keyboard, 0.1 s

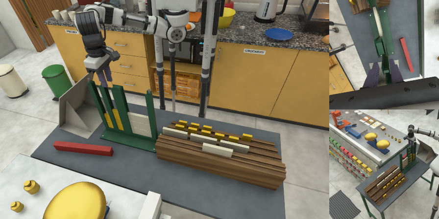R -251 466 628, 0 100 0, -32 0 -95, 26. Base. Camera 803, -4 71 70, 100 6 0

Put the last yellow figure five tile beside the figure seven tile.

> r4
